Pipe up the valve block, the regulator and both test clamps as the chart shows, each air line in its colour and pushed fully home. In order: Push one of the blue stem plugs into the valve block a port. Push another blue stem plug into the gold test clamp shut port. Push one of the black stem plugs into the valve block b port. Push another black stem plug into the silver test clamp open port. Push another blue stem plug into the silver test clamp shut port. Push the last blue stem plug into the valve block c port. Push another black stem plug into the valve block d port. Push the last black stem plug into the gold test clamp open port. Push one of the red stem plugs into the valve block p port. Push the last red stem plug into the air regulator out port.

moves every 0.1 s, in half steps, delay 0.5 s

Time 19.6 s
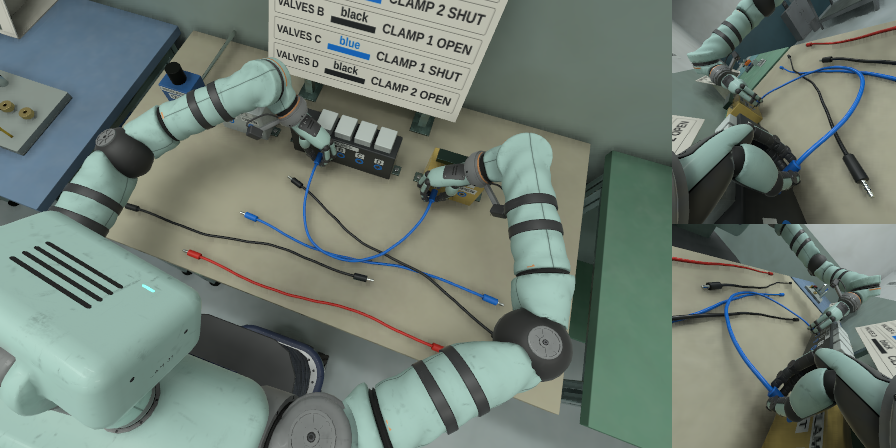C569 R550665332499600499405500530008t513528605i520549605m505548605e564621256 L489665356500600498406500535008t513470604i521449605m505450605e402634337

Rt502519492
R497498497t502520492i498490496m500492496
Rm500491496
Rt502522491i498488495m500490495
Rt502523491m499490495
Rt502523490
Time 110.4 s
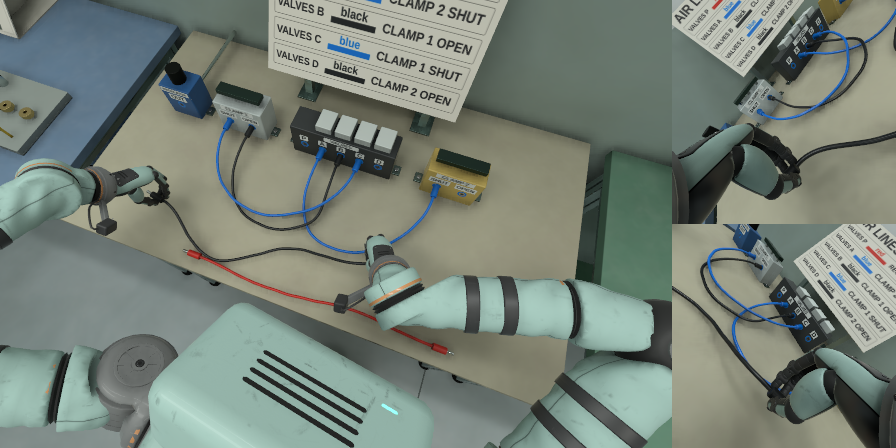C569 R519658296500600500489501599008t512528604i520548605m505549605e594603252 L415658329500600499436499423008t513472604i521451605m505452605e365595250

R541490518503472500500 L601488504499530499500
R541494518501472499500 L599492503499532499500e541564607
R543496517500472500500 L598494502501532499500e555550598
R543496517500472500500 L599494500501530499500
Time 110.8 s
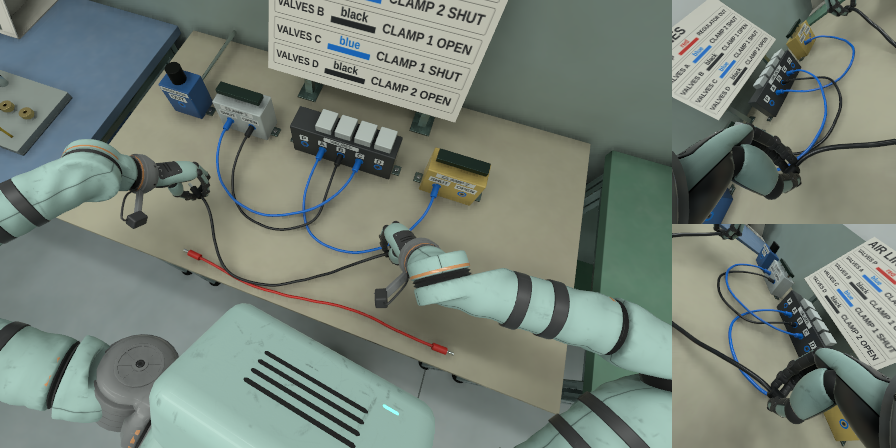C569 R527655300501600499469501595008t512528604i520548605m505549605e602608244 L435655330500600499420500439008t513472604i521452605m507452605e365603268

R542498516500472500500 L601496502501532499500
R541498518500472500500 L599500503501532499500t504477490m497512494
R541500520501470499500 L599506503501532499500
R539502519501468499500 L599508503501534499500
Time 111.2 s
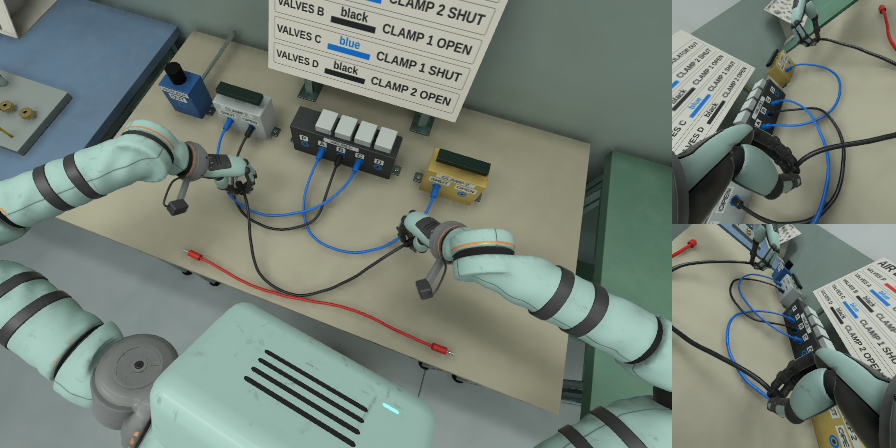C569 R537654305500600500447500585008t512528604i520548605m505549605e607612238 L460653331500600499407499463008t512472604i520452605m507452605e373616291

R538506518500468500500 L596508503501534499500
R535510518500468500500 L592508502501536499500
R533512517500468500500 L584510503501536499500t502477490i497513495m500512494
R532514515501468499500 L574512504501534499500
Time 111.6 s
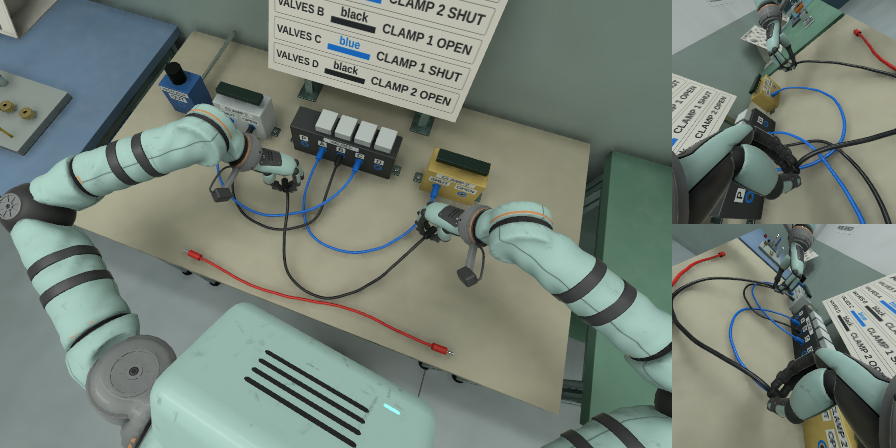C569 R545654309500600500431500573008t512528604i520548605m505549605e609617236 L480654332500600499401500484008t512472604i520452605m506452605e392625308

R525514514503472500500 L560514505501532499500
R518514510500476500500 L544514505501526499500
R512516508500484497500 L534516504501516499500
R509518508501494499500 L526518504501506499500
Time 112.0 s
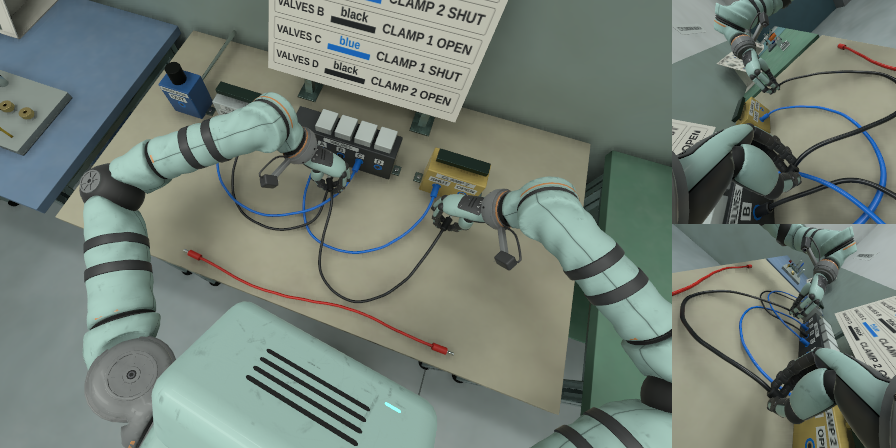C569 R554656313500600500415500553008t512528604i520548605m505549605e608622239 L501656334499600498401499512007t514472604i520451605m504452605e414630317

R506516505 L514516505
R503512503t502522491i497487495m500489494 L506510503
R501506501 L501506499t501484494i498510497m500509496
L499502499
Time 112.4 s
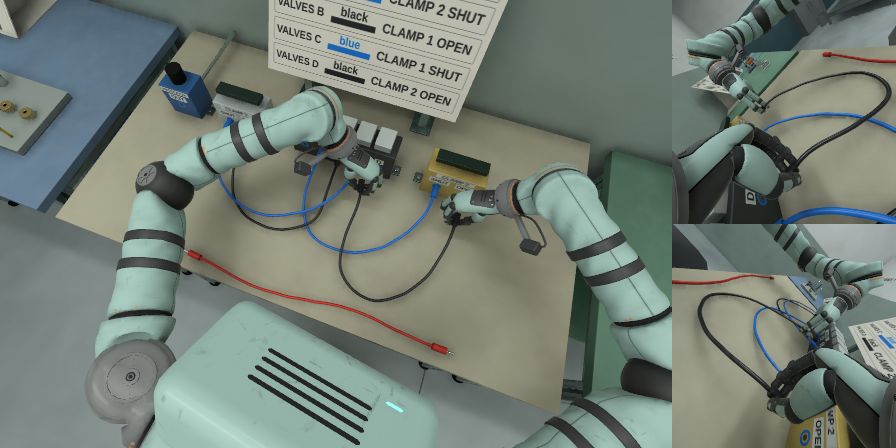C569 R560661317500600500406500535008t512528604i520548605m505549605e606626243 L515660335499600499406500534007t514472604i520451605m504452605e429633319

hold
Lt501483494
hold
Lt501484495
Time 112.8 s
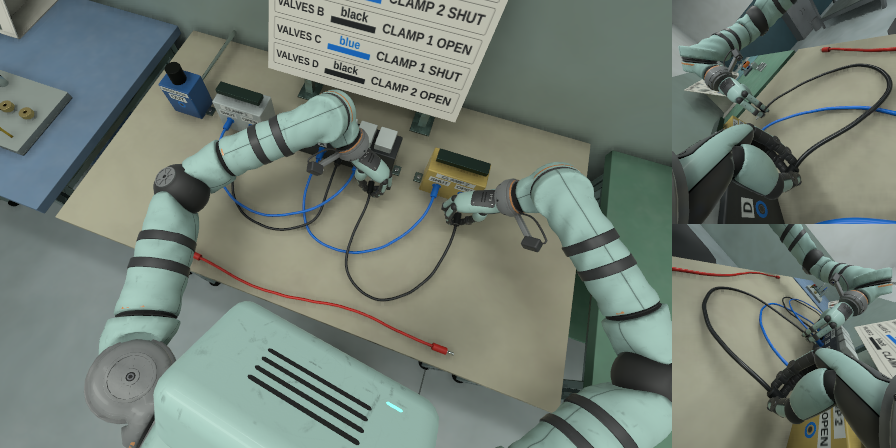C569 R561664318500600501406500534008t512527604i520548605m506548605e606628244 L518663336499600499406500535007t514472604i520451605m504452605e431635319

hold
Li498509497
R496496499 L497498497t501484495m500507497
Rt504523491 L494498497t501485495i498508497
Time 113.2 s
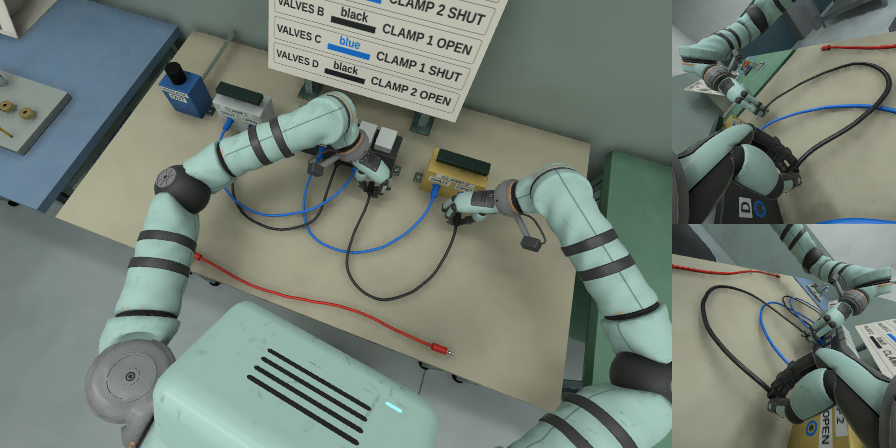C569 R561665318500600501406500534008t511527604i520547605m506548605e606628244 L518664336500600499406500535008t513472604i520452606m504452605e431635319

R496496499 Lt501486495
Lt501487496i499507497m500507497
Lm500506497
hold
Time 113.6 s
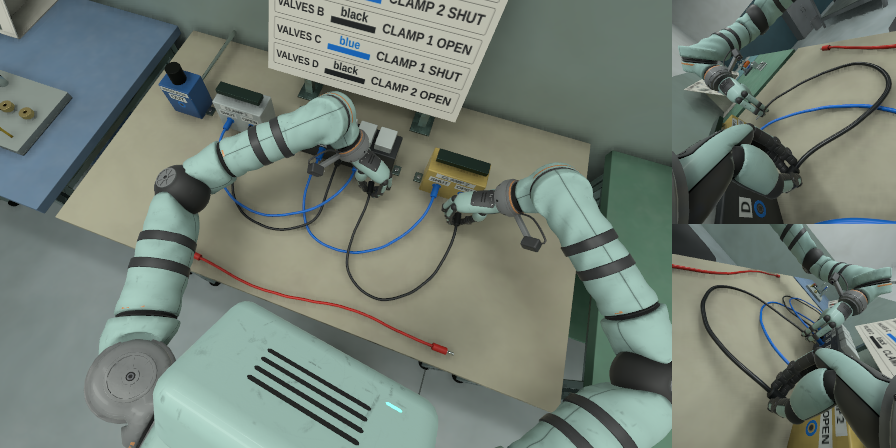C569 R561665318500600501406500534008t511527604i520547605m506548605e606628244 L518664336500600499406500535008t513473605i520452606m504453605e431636319

R499496501 L500496500500502500500t501485496m500507497
R502496513497502500500 L505496510500512500500t501485495i498508497
R506496524497504500500 L507498519500520500500
R507496528499504501500 L508500521500516500500t501484495m500508496
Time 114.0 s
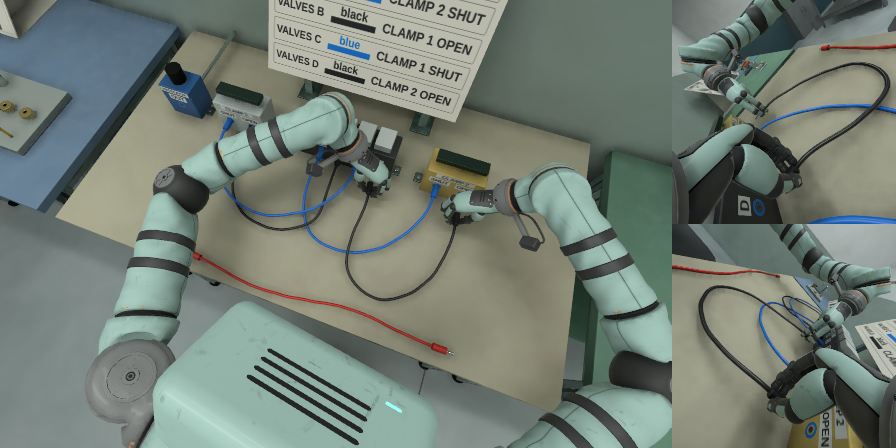C569 R561665318500600501406500534008t512527604i520547605m506548605e606628244 L518664336500600499406500535008t513473605i521452605m505453606e431636319

R508496524 L505498518500510500500
R504496517 L502496513t501482494i497509497m500509496
R500496508 L502496507
R497496506 L500496506t501485495i498508497m499507496
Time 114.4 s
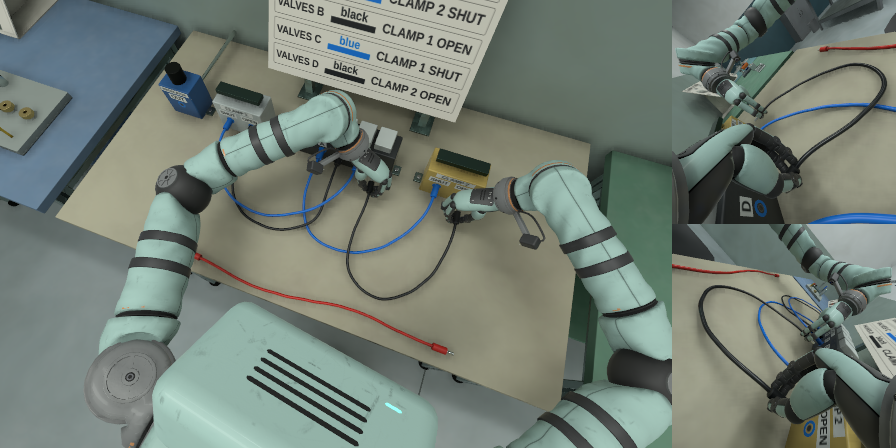C569 R562664321500600499406500535008t512527604i520547605m506548605e604628247 L519664338499600499409500541008t513473605i521452605m505453606e435635319

R500496506 L500496506t500489496i499507498m499506497
Lt500489497i499506498
L500498500t500489497m500505498
L500498500t500488497i498506498m500506498
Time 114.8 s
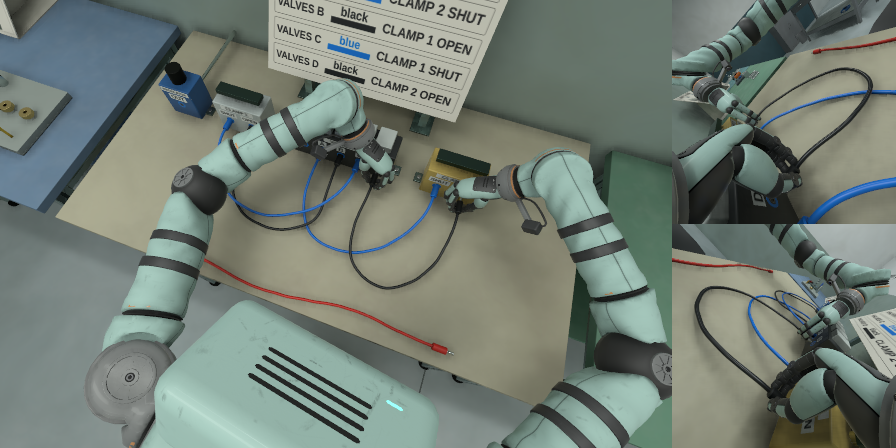C569 R563664326499600499407500536008t512527604i520547605m506548605e602628250 L520664342499600498412500547008t513473605i520452606m506453606e440635318

hold
hold
Lt500490497i499506498m500505497
R497496495 L499498501t500491498i499505499m500504498
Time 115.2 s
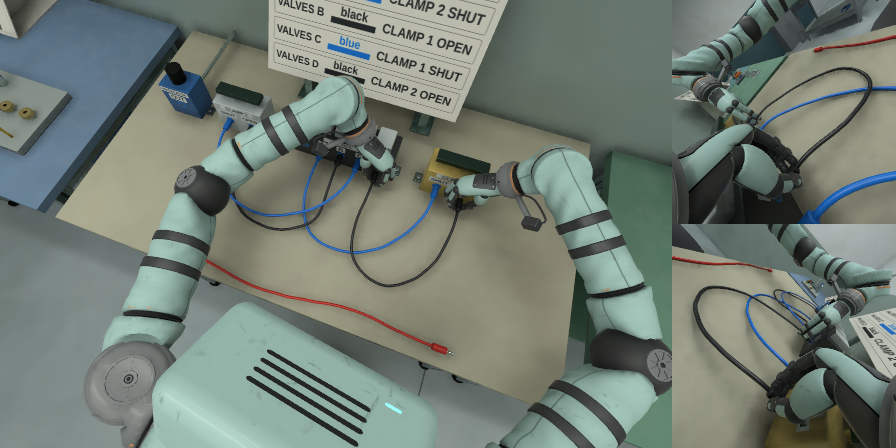C569 R563664327499600499407500536008t512527604i520547605m506548605e601629251 L520664343499600499412500547008t513473605i521452606m505453606e441635318

R495496490 L499498504t500492498
R495498490t505523491 L500496506t500493498m499503498
R497498492 L499496507i499505498
L499498510t499494498
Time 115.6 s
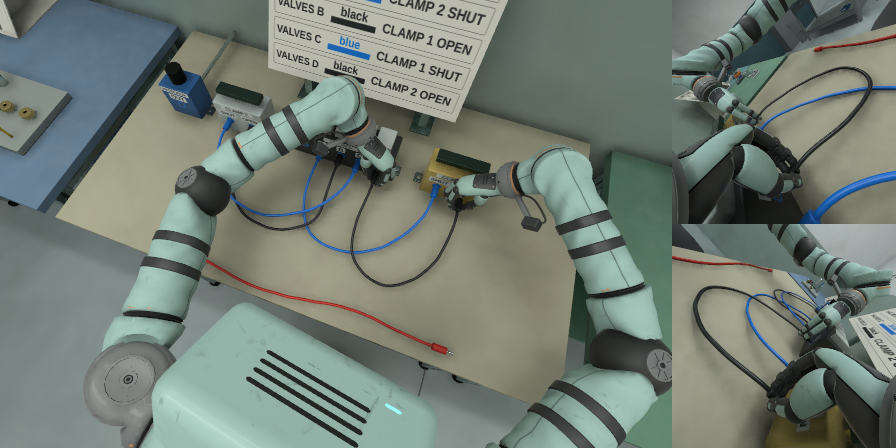C569 R563664327499600499407500536008t512527604i520547605m506548605e601629251 L521664343499600499412500547008t513473605i520452606m505453606e441635318

R500498500 L501498511
R502498504 L501496511t498490497i498507497m500505498
R502498507 L502498510t498484495i498509497m500507497
R502498507 L502498507t499478492i498511496m500510496
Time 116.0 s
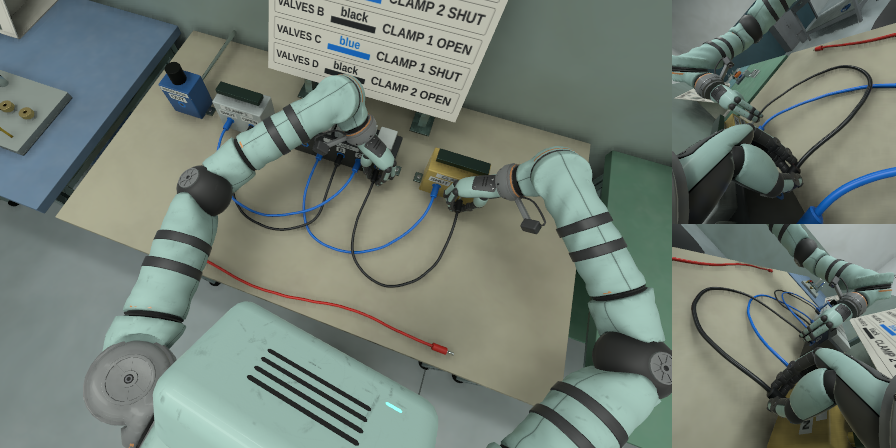C569 R563664325499600499407500536008t512527604i520547605m506548605e603629249 L521664344499600499412500547009t514474605i520451607m505452606e442634318

R500496506 L499496504t499477491i498512495m499510495
R499496504 L499496504t498479491
Lt497481493i497511496m499509496
Lt496483493i497510496m500508496
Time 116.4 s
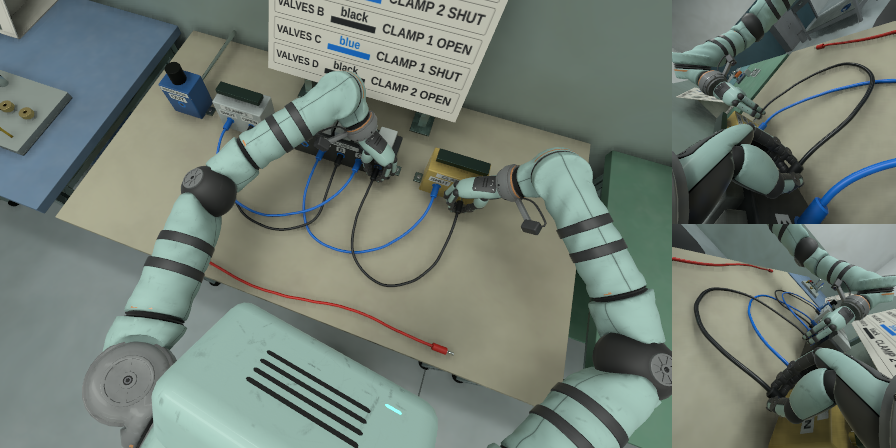C569 R563665326499600499407500536008t513527604i520547605m506548604e602629250 L522664347499600498412500547009t515474605i520452606m505453605e445634317

Lt496483494
Lt495484494m500507496
Lt495484495m499507497
Li498510497m499507497
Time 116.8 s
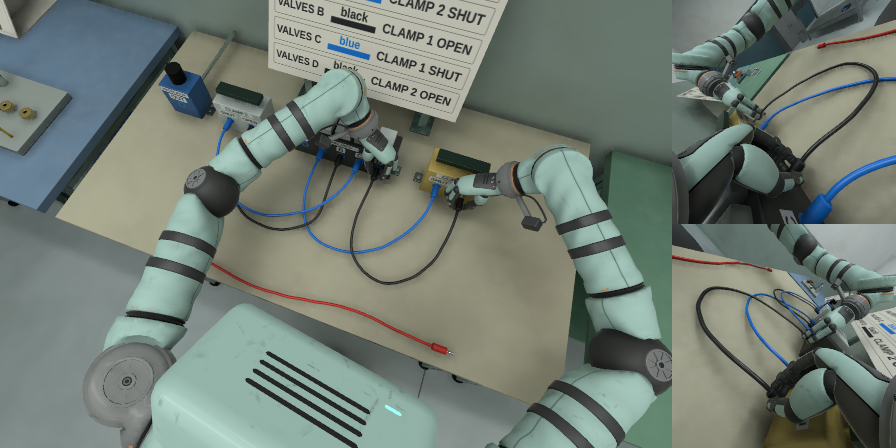C569 R563664327499600499407500536008t513527604i520547605m506548604e601629251 L522664347499600498412500547008t516473605i521451606m505453605e445634317

Rt503523491
R500498500
R500500503 Lt494486495i498509497m500506497
Lt493489496i498508497m500505498
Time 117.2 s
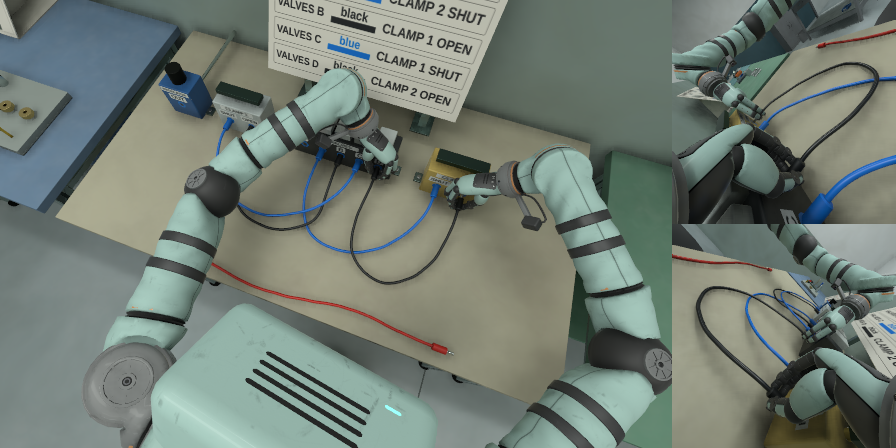C569 R563664327499600499407500536008t513527604i520547605m506548604e601629251 L522664347499600499412500547008t516473605i520451606m505453605e445634317

R499498499 Lt494490497i499507498m500504498
Lt494491497i499506498
Lt495491497
R500498500t504530485i497484492m498486492 L499498501t495492498m500503499
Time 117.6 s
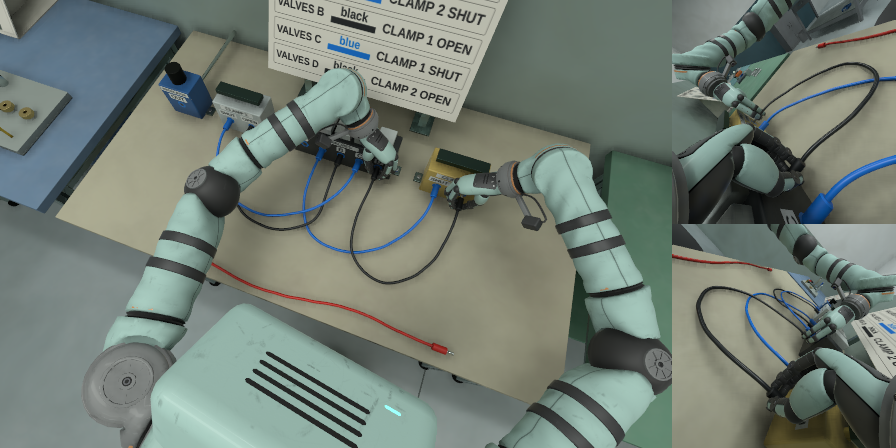C569 R564665327499600499407500536008t513527604i520547605m506548604e601629251 L522664347499600499412500547008t516473605i521451606m505453606e445634317

R501498501t504532484i497483492m498485492
R502498504t505534483i496482491m498483491 Lt496489497m500504499
R503498508 Lt496490497m499504498
R505498510i499480490 Lt497491497
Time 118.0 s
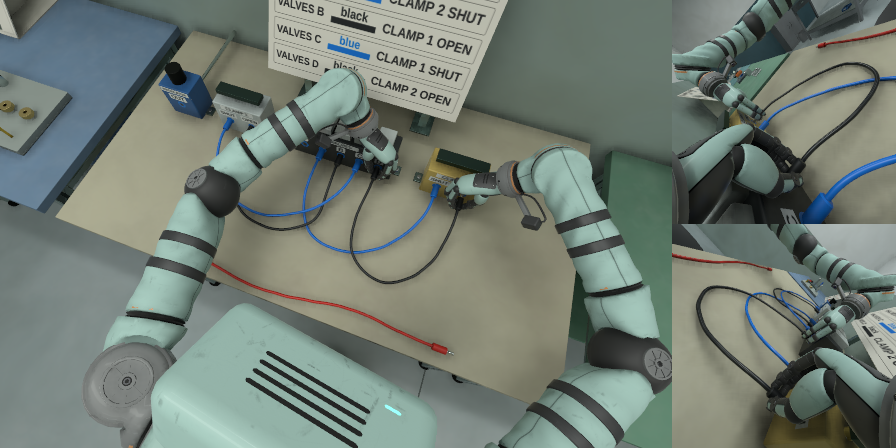C569 R564665327499600499407500536008t513527604i520547605m506548604e601629251 L522664347499600499412500547009t515474605i521451606m506453606e445634317

R508498510 Lt497493498i499505498m499503498
R508498510t503533483i497481491 Lt497494498m500503499
R506498511 Lt498491497i498506498m500504498
R506500511 Lt499487496i498507498m500505498
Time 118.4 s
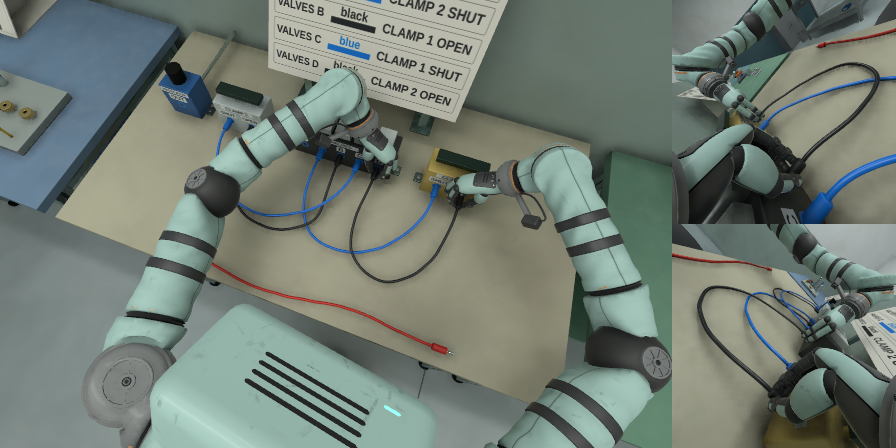C569 R564665328499600499407500536007t513528604i518548605m506548605e600629252 L522664348499600499412500547009t514474605i521451606m506452606e446634317

Lt499485495i498508497m499507497
R505500507 Lt499483494i498510496m499508496
hold
R506500505 Lt499483494
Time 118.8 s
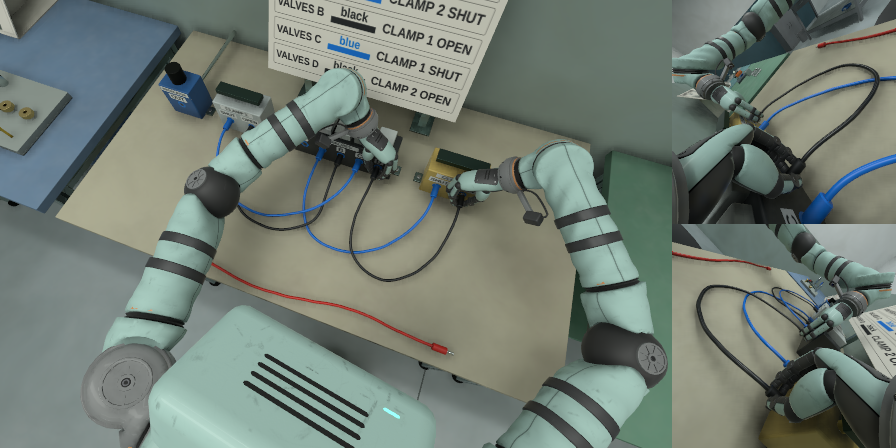C569 R565664330499600499407500536007t514528604i520548605m507548605e599629254 L522664347499600499412500547010t513474605i521451606m506452606e446634317

Lt500481493
Li497510496m499508496
Li497511496
Lt500481493
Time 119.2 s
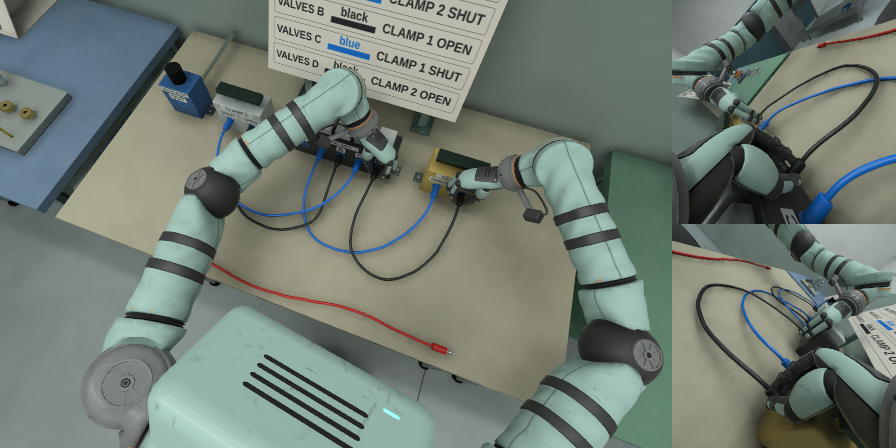C569 R565664330499600499406500535007t515528604i519548605m507548605e599629254 L522664347499600499412500547008t513473605i521452606m505453606e446634317

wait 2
Rt501532484i497481491m497482490
hold
R504500504t500521492i498488495m498489494 Lt500488497i499507498m500505498
R506500503t500504499i500498499m501497499 L499500501t500498500i500501500m500501500
R504500498t501499500i501501500m502501500 L497498497500494500500t500501500i500499500m500499500
R501498493501498499500t500499500i500501500m501501500 L494498492500482500500t500501500i499499500m500499500
R500498492501496499500t500498500i500501500m501501500 L492498485500476500500t500502499i499498499m500498499
R497496492t500497500i499502500m501501500 Lt500502499i500497499m500498499
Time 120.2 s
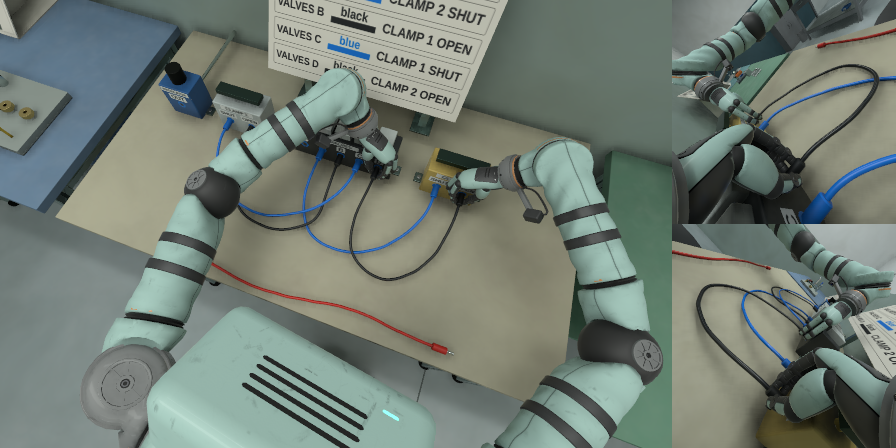C569 R565664330499600499406500535008t514528604i519548605m505548605e599629254 L522664347499600499412500547008t513473605i520451606m505453606e446634317

Rt499493500i500507499m500507499 L497494492501496499500t500505499i500494499m500493499
Rt499495500i500508499m499508499 Lt500503500i500495500
Rt499497500i501506500m499506500 Lt499500500m500496500
Rt499499500i501502500m498502500
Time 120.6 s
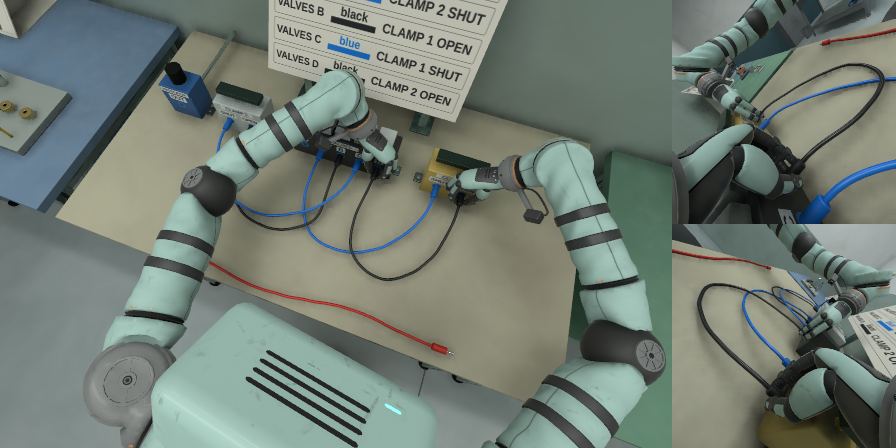C569 R565665330500600500406500534012t515526604i520551606m507551606e600629253 L521664347499600499408500539012t513475605i520450606m505450606e440635318

Rt499500500
R497498497 Lt500499500
L497496497t500498500i500502500m500501500
Lt500495500i500505500m500505500
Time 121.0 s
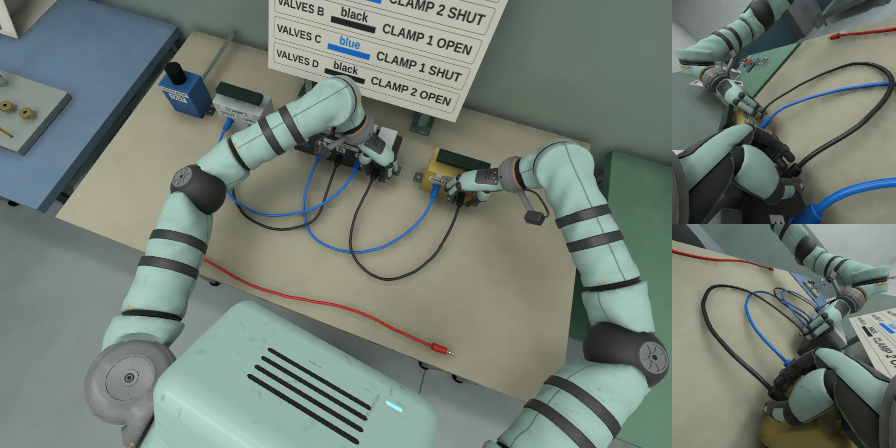C569 R565664329500600500406500534024t514521605i519557605m507558605e600629253 L521664346500600500406500535022t513479604i520445605m505444605e439635318

Li500505500
Lt500496500i500506500m500505500
Lt500501500i500506500m500505500
Li500503500m500505500
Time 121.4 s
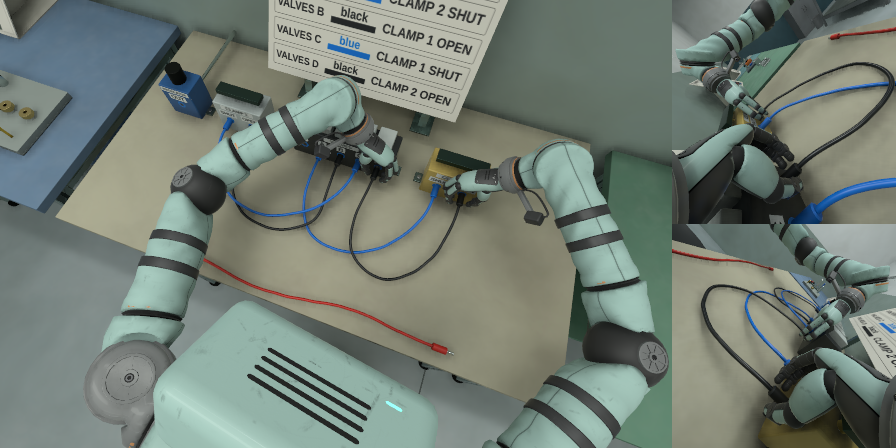C569 R565665329500600500406500534025t513520604i520558605m505558605e600629253 L521664346500600499406500535020t513477604i520444605m505444605e439635318

Lt501490497i499505498m500504498
Lt503475490i498510495m500509494
Lt505464482i497516492m499514491
Li497517492m499515491
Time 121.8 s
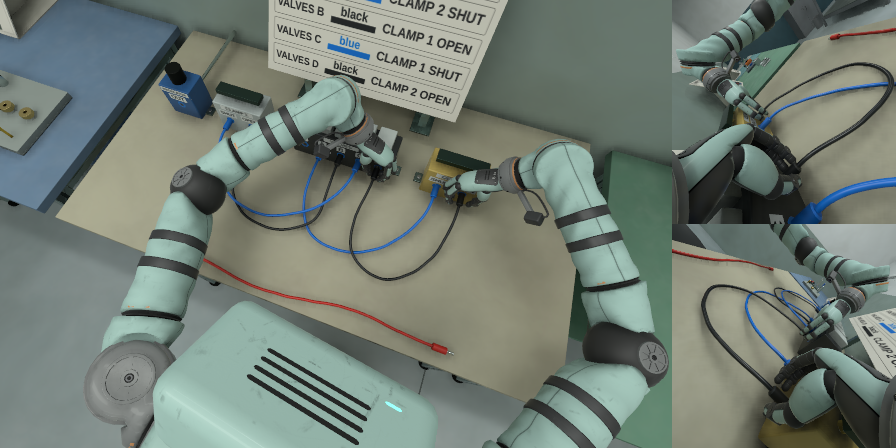C569 R565665329500600500406500534025t513521604i520558605m505558605e600629253 L521664346500600499406500535011t513474605i520450606m505449606e439635318

hold
L499498499
L499498501i492514494m501516492
L499498504t503473487i492512495m501513494
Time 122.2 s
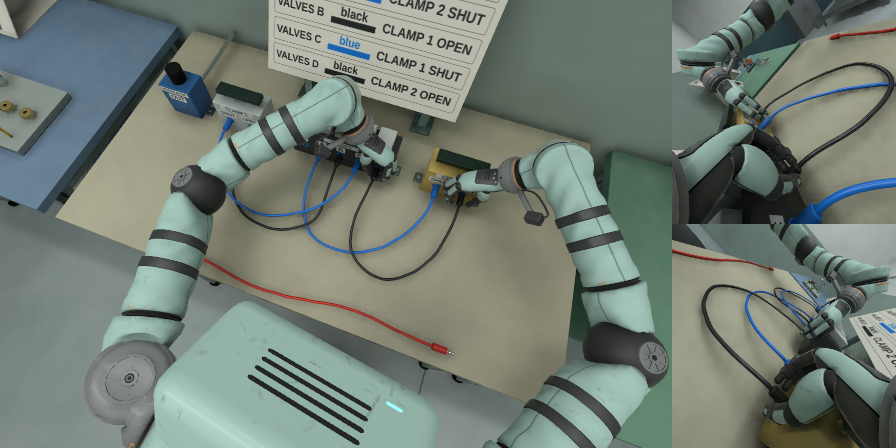C569 R565665329500600500406500534025t513521604i520558605m505558605e600629253 L521664346500600499406500535007t513471604i521452605m504451604e439635318

L500500506t503478490i493510496m500512495
L500500508t501483494i493509497m500510496
L501500514t501488496i495509497m500508497
Lt500493498i496507498m500505498
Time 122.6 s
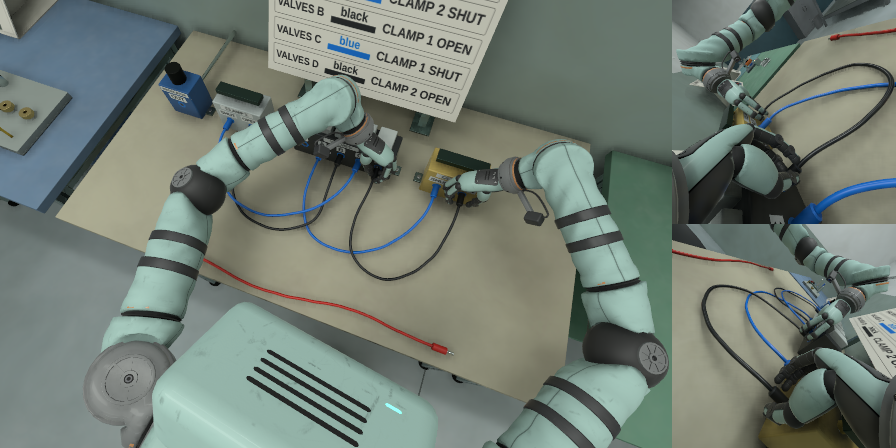C569 R565665329500600500406500534025t513521604i520558605m505558605e600629253 L521664346500600499406500535005t513470604i525454605m505451605e439635318

L499502510t498494498i499506498
hold
L497504506
L497504506
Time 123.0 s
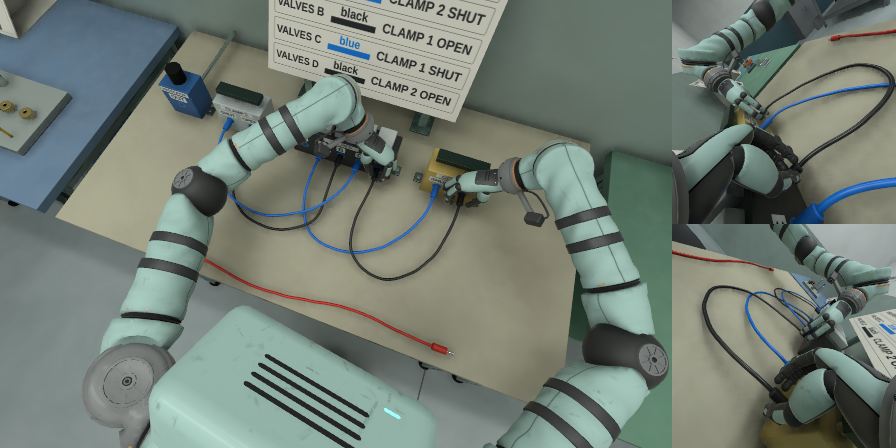C569 R565664329500600500406500534025t513521604i520558605m505558605e600629253 L521663347500600499406501535005t516470604i520452606m506451605e440634318

hold
hold
L497504503t498496499i499503499m500502499
L496502499t500499500i500501500m500501500
L494502492t500501500i500499500m500499500
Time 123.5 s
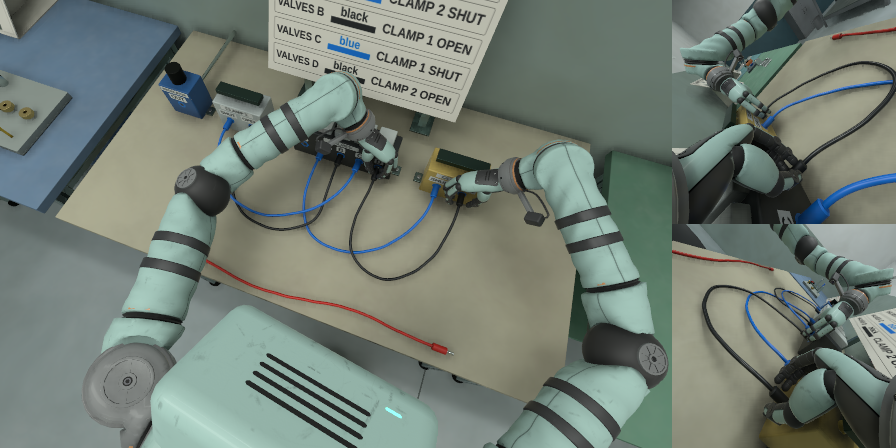C569 R565664329500600500406500534025t513521604i520558605m505558605e600629253 L522663347500600499406500535006t516470604i521452606m505452605e441634318

L494502486t500501500i500498500m500498500
L494502486t501502500i500498500m500498500
Lt501502500i500497500m500497500
Lt500505500i500493500m500495500
Lt498505500i499494499
Lt498503500i499497500
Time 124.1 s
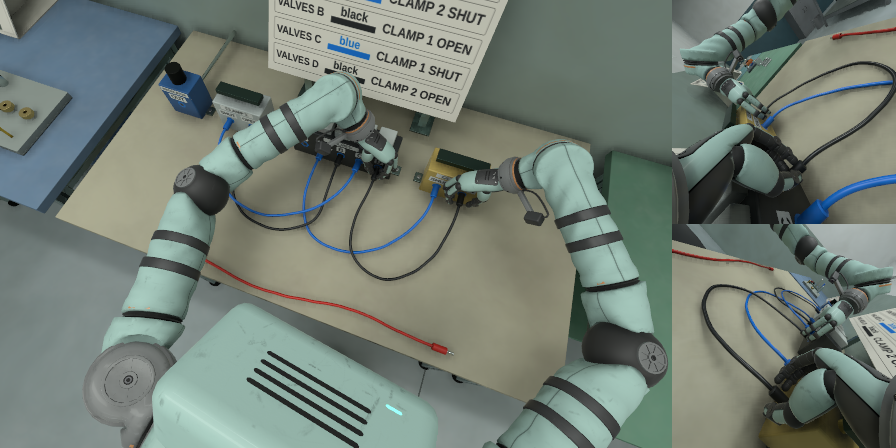C569 R565665329500600500406500534025t513521604i520558605m505558605e600629253 L521664346500600499406500535010t515473604i522450606m505450605e439634318

Lt498500500i499500500
Lt498496500i499503500m500503500
Lt499494500i499506500m500505500
L499496499i500506500m500505500
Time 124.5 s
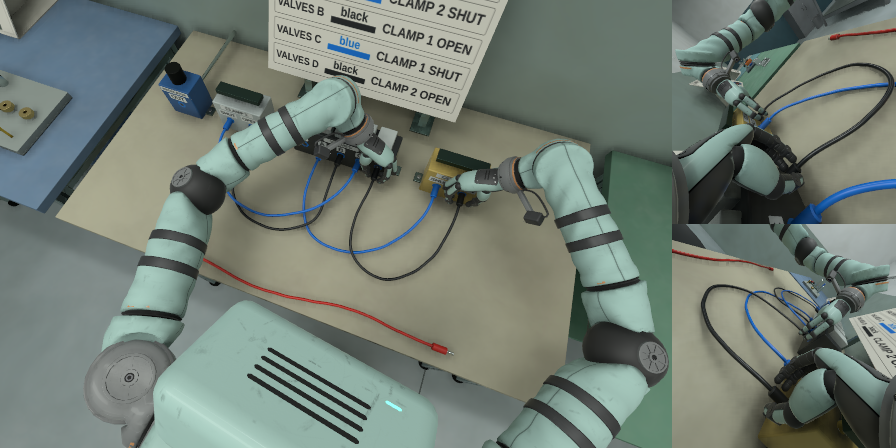C569 R565664329500600500406500534025t513521604i520558605m505558605e600629253 L521664345500600499406500535017t516476605i522445606m505446605e438635318

Lt500495500i500506500m500505500
Lt499500500i500506500m500505500
Lt500498499i500502499m500501499
Lt501485495i498507497m500506497
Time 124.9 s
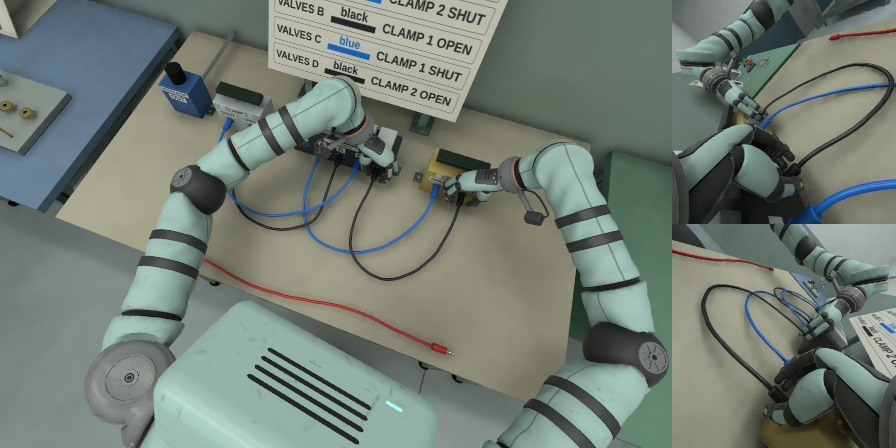C569 R565665329500600500406500534025t513521604i520558605m505558605e600629253 L521664345500600499406500535016t513475605i520446606m505447606e438635318

Lt503471487i497512494m499511493
Lt505463480i496517492m499516491
Lt505465481i497518492
Lt505467482i499519491
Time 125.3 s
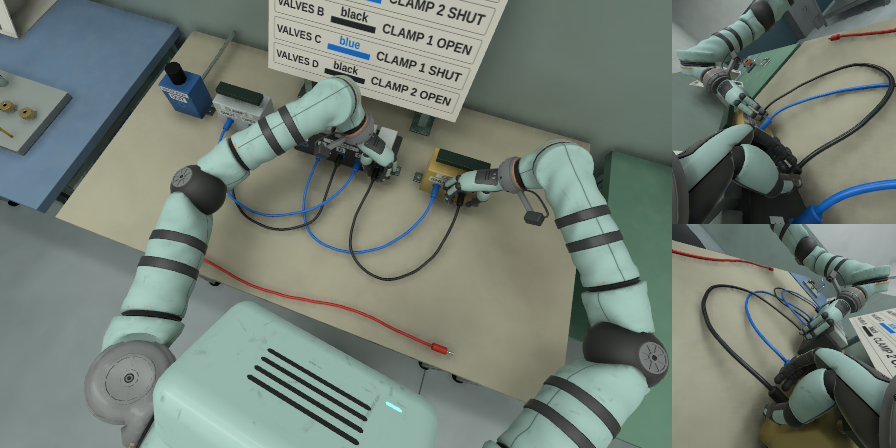C569 R565665329500600500406500534025t513521604i520558605m505558605e600629253 L521664345500600499406500535011t513474605i520451606m505451606e439635318

L499498501m499516491
L499498501t504468482
L497498503
L497498506
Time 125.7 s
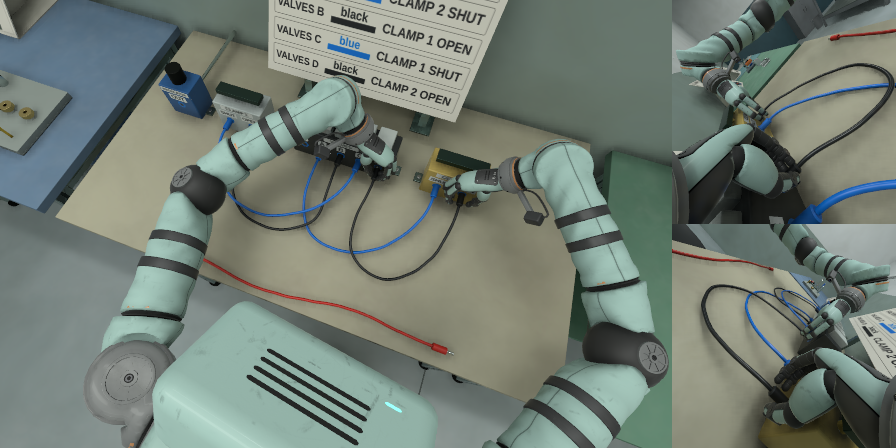C569 R565664329500600500406500534025t513521604i520558605m505558605e600629253 L521664345500600499406500535006t513470604i514451605m505451605e439635318

L499500507
L499500510
L499500513
L499500513
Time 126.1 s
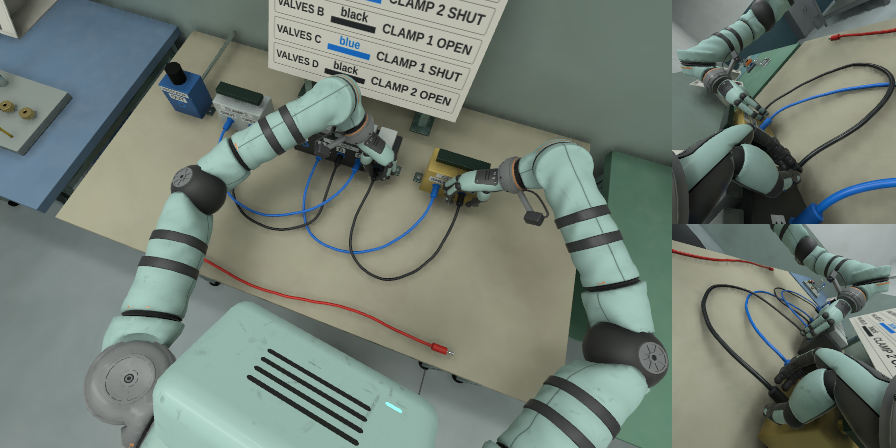C569 R565665329500600500406500534025t513521604i520558605m505558605e600629253 L521664346500600499406500535006t514470604i519452605m507451605e439635318

L499500510
L499500507
hold
Lt500469482i498517492m497517490
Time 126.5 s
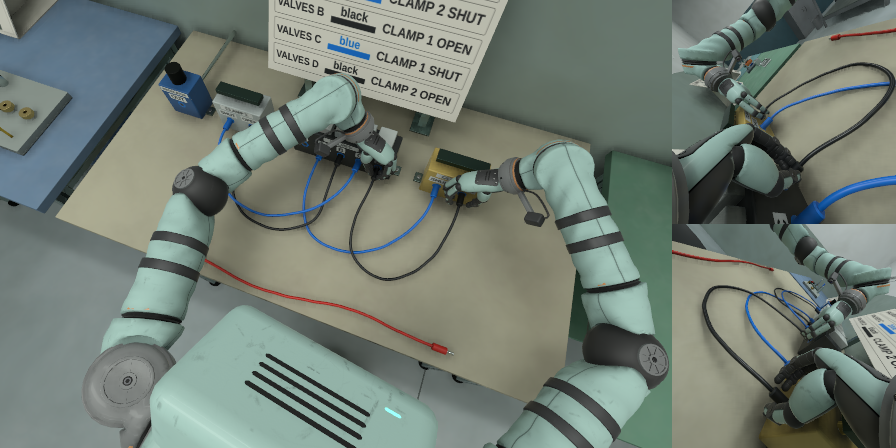C569 R565664329500600500406500534025t513521604i520558605m505558605e600629253 L521664347500600499406500535005t515469604i519452605m508451605e440634318

hold
Lt500470484m498516491
Lt500481491i500513494m500513493
Lt500491497i501506498m501506498
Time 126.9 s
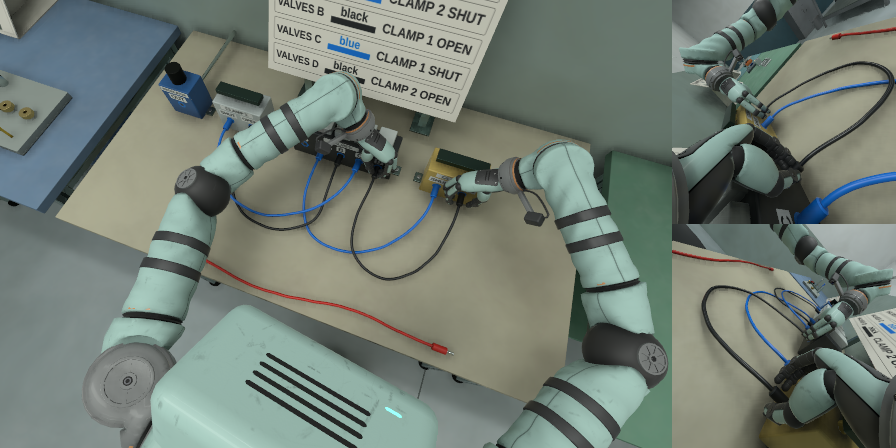C569 R565664329500600500406500534025t513521604i520558605m505558605e600629253 L521664347500600499407500535005t515469604i519452605m508451605e441634318

L497506503t501500500i501499500m501500500
L497508500t500501500i500498500m501498500
L497508495t500502500i500497500m500497500
L497506492t500502500i500497500m500497500
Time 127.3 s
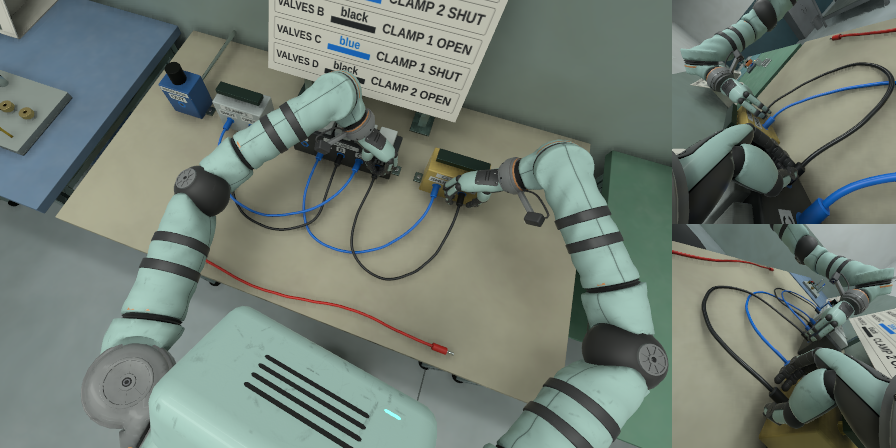C569 R565664329500600500406500534025t513521604i520558605m505558605e600629253 L521663347500600499407500536000t513466602i516455604m503452605e441634318

Lt500504500i500495500m500496500
Lt501511501i501490501m500493500
Lt500514502i502490501m501494500
Lt500514502i503495501
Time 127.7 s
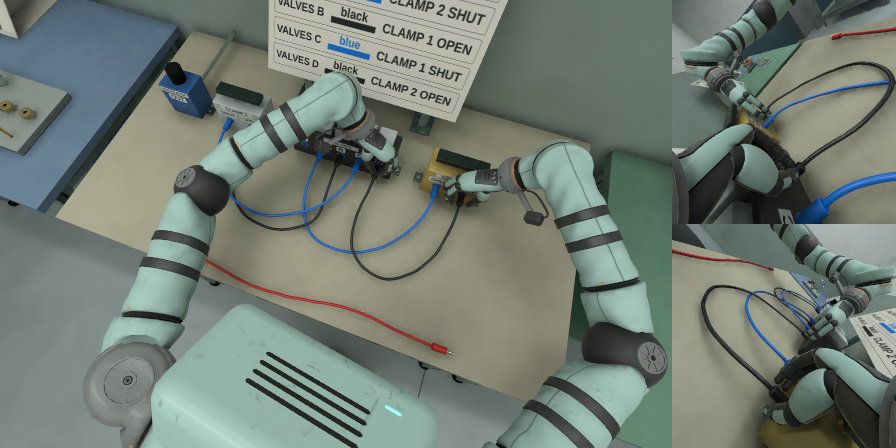C569 R565665329500600500406500534025t513521604i520558605m505558605e600629253 L521663347500600499406500535002t514467602i516453604m504450605e440634318

Lt499506502m501498501
Lt500500501
Lt500497500i501500500
R499492499 L497494497
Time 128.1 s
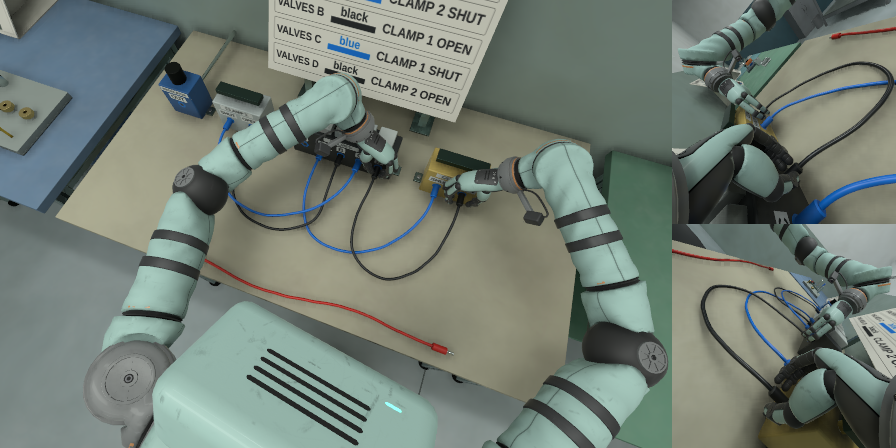C569 R565665329500600500406500534025t513521604i520558605m505558605e600629253 L521664347500600499406500535019t514476603i517444605m504444605e440635318

R499480499 L497482497
R497464495 L497464495
R497444489 L495442490
R495428485 L495428485
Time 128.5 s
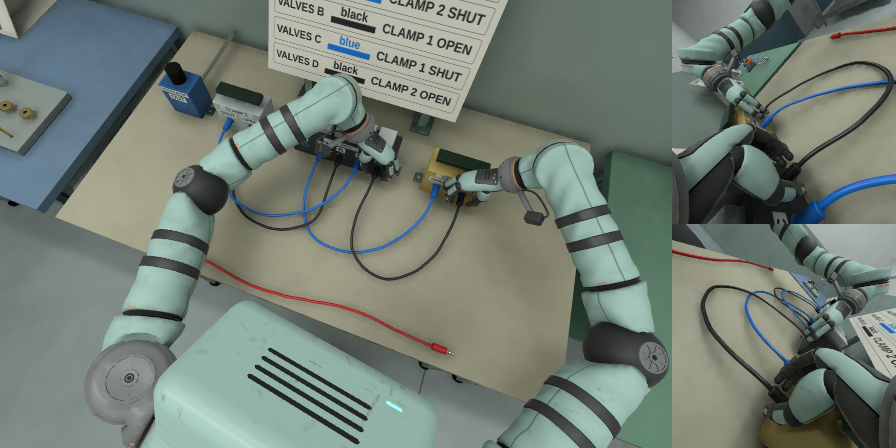C569 R565664329500600500406500534025t513521604i520558605m505558605e600629253 L521664347500600499406500535025t513480605i520442605m505442606e440635318

R492426482 L493426481
R490438481 L492436479
R491458484 L492456482
R494476486 L494476486
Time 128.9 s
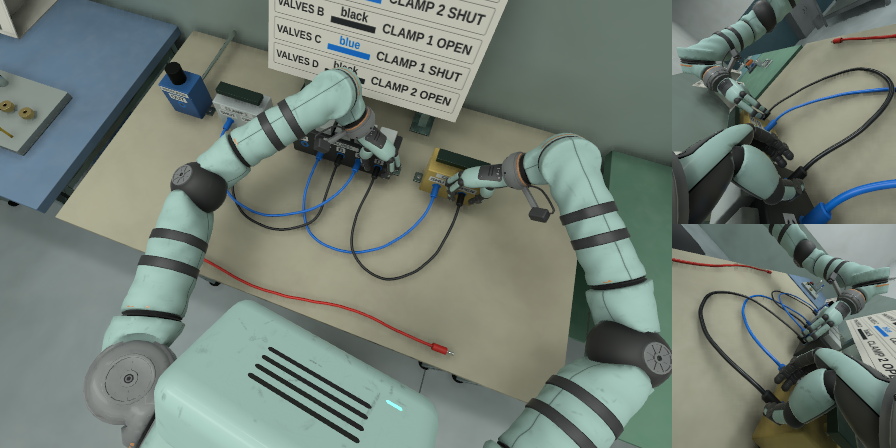C569 R565657328500600500406500534025t513521604i520558605m505558605e600626253 L521657346500600499406500535025t513480604i520442605m505442606e439631318

R497490492 L495488493
hold
R499496499
hold
